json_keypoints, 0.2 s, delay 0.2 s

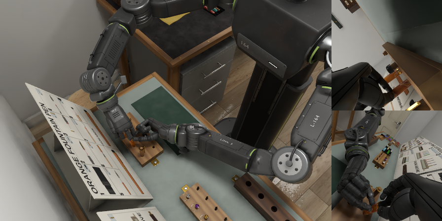R 573 -108 109, -10 5 -99, 10 99 4, 11, tips 12 26 104, 20 50 105, 6 50 105, -8 34 55, -18 33 50. L 556 -103 68, 96 -25 -14, 26 97 0, 0, tips 12 -34 103, 14 -46 105, 6 -37 55, -9 -35 49, -18 -35 44. Base. Camera 791 344 917, -37 -45 -81, -78 63 0
{"right": {"points": [584.8, -114.0, 228.7, 571.4, -123.6, 108.8, 574.4, -92.7, 110.0], "thumb": [12.2, 26.4, 104.2], "index": [19.9, 50.3, 105.2], "middle": [5.8, 50.0, 104.8], "ring": [-8.1, 33.9, 55.2], "little": [-17.7, 32.7, 50.2]}, "left": {"points": [440.7, -72.1, 85.0, 558.2, -92.9, 68.2, 553.0, -112.3, 68.3], "thumb": [12.4, -34.3, 103.2], "index": [13.7, -46.1, 105.2], "middle": [5.6, -37.3, 55.3], "ring": [-8.9, -35.2, 48.8], "little": [-17.9, -34.6, 44.4]}, "base": [0.0, 0.0, 0.000]}

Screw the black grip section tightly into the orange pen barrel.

{"right": {"points": [586.4, -115.0, 228.0, 568.5, -117.5, 108.9, 579.8, -101.0, 108.6], "thumb": [14.1, 38.9, 100.5], "index": [18.9, 45.5, 103.9], "middle": [4.7, 45.3, 103.1], "ring": [-8.1, 33.9, 53.2], "little": [-17.7, 32.7, 48.2]}, "left": {"points": [445.8, -72.4, 84.5, 563.3, -92.7, 67.9, 558.3, -112.1, 67.9], "thumb": [13.6, -36.9, 102.4], "index": [14.7, -40.7, 103.2], "middle": [5.5, -37.3, 55.0], "ring": [-9.0, -35.1, 48.5], "little": [-17.5, -34.7, 44.5]}}
